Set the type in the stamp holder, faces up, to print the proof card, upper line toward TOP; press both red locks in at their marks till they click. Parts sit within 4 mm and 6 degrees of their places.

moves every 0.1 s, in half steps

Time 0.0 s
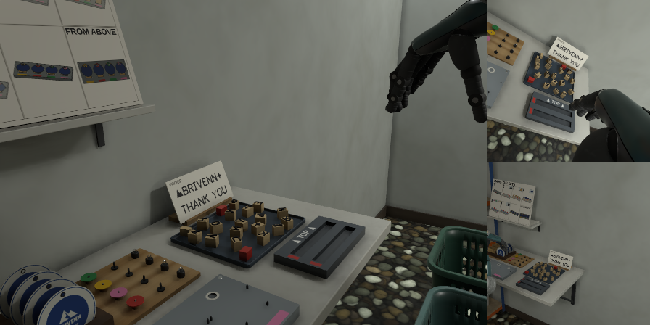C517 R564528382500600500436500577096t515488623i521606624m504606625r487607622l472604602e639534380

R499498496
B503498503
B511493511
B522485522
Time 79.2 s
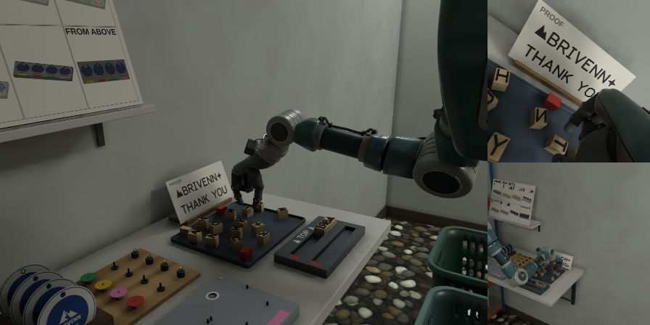C517 R500598474500600500424500565017t515524624i515569626m507543574r490540566l479539560e588558415

R499508496
R499508496
R501508496
R502506498
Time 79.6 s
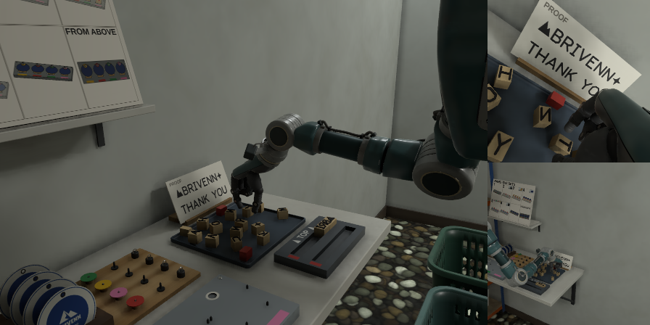C517 R500600474500600500424500565017t515524624i515570626m507543574r490540566l479539560e588558414

R502504498
hold
hold
hold
Rt500506500i500495500
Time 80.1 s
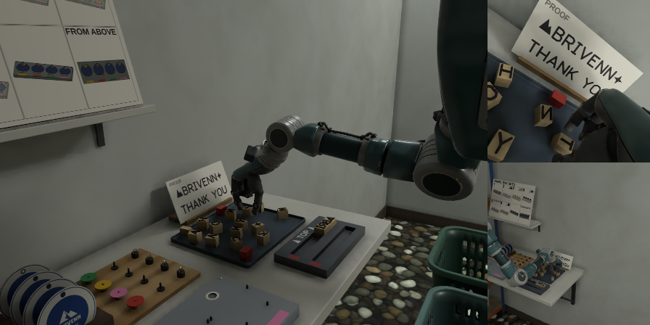C517 R500601474500600500424500565017t515524624i515570626m507543574r490540566l479539560e588558414

hold
Rt500506500i500494500
Rt500505500i500494500
Rt500504500i500494500
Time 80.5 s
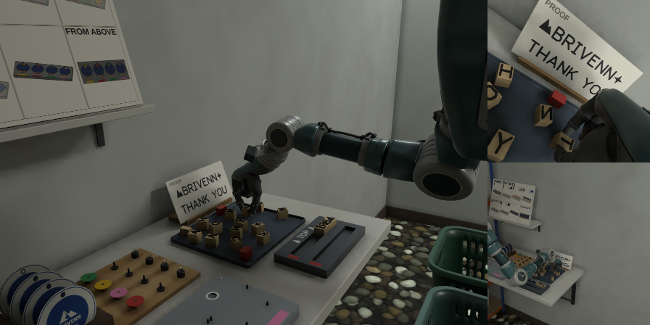C517 R500601474500600500424500565006t515532625i515562626m507543574r490540566l479539560e588558414

Rt500504500i501494500
Rt500502499i500497499
Rt500507498i501493498m500500499r500500499l500500499
Rt501511496i502490496m500500497r500500497l501500497
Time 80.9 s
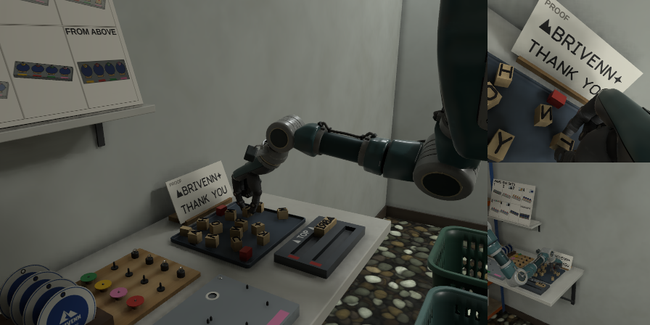C517 R500601474500600500424500565004t515533624i516560626m507543573r490540565l479539559e588558414

hold
Rt501511497i501489497m500500497r500500497l501501497
Rm500500497r500500497
Rm500500497l500500498
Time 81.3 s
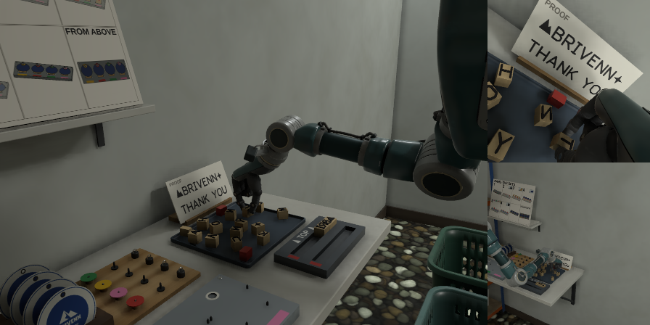C517 R500601474500600500424500565003t515533624i515560626m507544570r490540562l479540556e588558414

Rm500500497r500500497l500500498
hold
R502492498m500500497r500501497l500501498
R502480498
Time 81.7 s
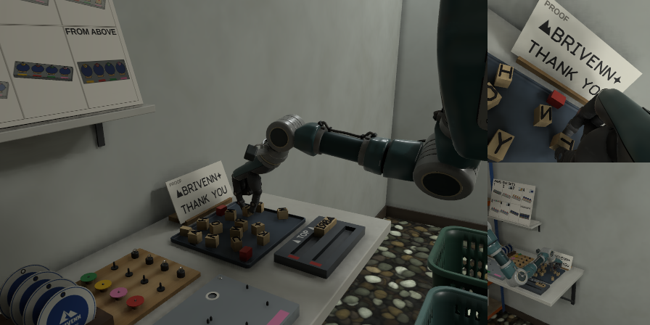C517 R500600474500600500424500565004t515533624i515560626m507544566r490541558l479540553e588558414

R502470498m500500497r500501498l500501498
R502466498
R504468497500498500500
R507472495500492500500m500501499r500501499l500501499
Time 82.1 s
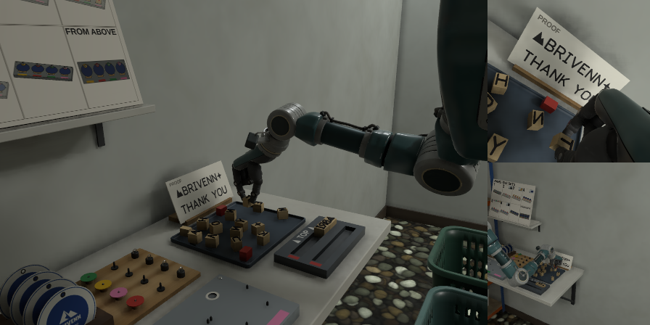C517 R500594474500600500423500564004t515533624i515560626m507544564r490541557l478541551e589557416

R519480491500484500500
R532490484500474502500
R541498479500468502500r499501499
R543500476500464500500
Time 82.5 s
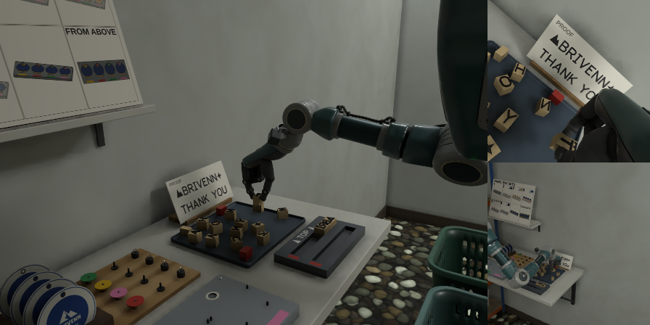C517 R506592471499600500414499550004t515533624i515560626m507545563r490542556l478542551e598553418

R543498476498464500500
R540498475498464502500
R542500474500464502500
R543500476500466500500
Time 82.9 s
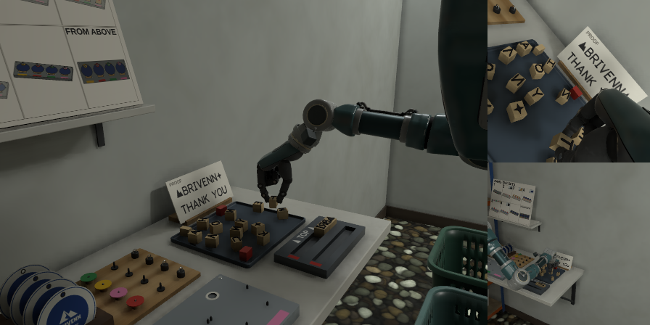C517 R515592466499600500403499525004t515533624i515560626m507545563r490543555l478542551e609547419

R543498478498466500500
R541498479498464500500
R541498479500464500500
R540500475500464500500
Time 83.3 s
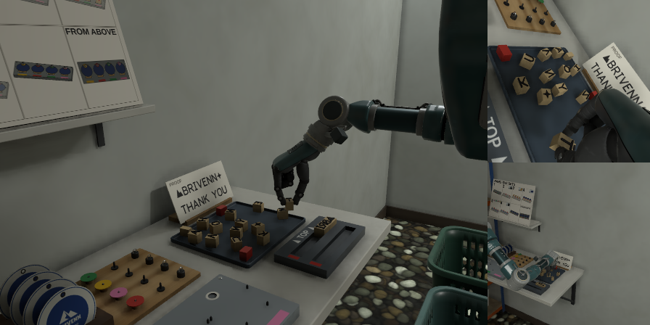C517 R525592462499600499400499496004t515533624i515560626m507545563r490543555l478542551e616542419

R540498475498464500500
R543498478498466500500
R541496481498466500500
R539496479500464500500
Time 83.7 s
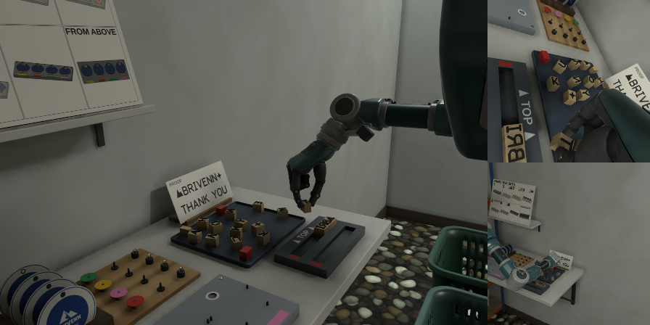C517 R534592457498600498405498470004t515533624i515560626m507545563r490543555l478542551e621539419

R539498477500464500500
R541498477498464500500
R541500477498464500500
R541500477500466500500
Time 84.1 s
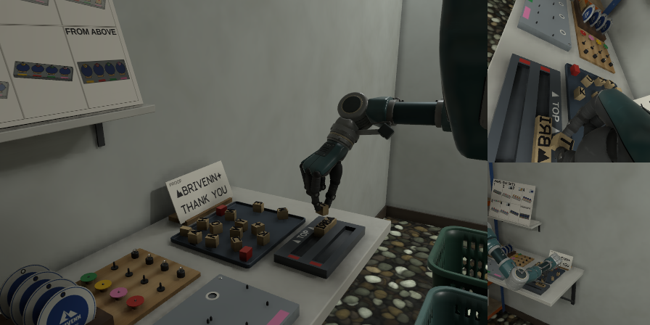C517 R543592453498600497416497445004t515533624i515560626m507545563r490543555l478542551e624536419

R541498477500466500500
R540498475498464500500
R541500477498464500500
R543504478500466500500
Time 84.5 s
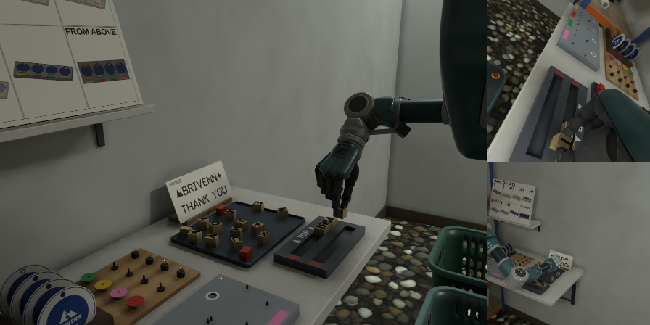C517 R550592448498600496431496427004t515533624i515560626m507545563r490543555l478542551e626533419

R534508484500474500500
R518518489500486498500
R505524493500494498500
R501528496
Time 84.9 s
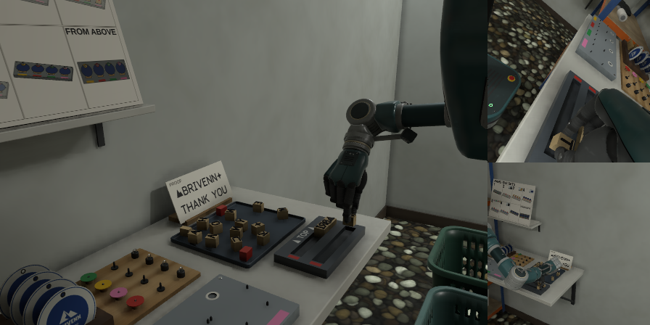C517 R555596446499600496442496419004t515533624i515560626m507545563r490543555l478542551e627533418

R502528498
R502528500
R500522498
R500510498
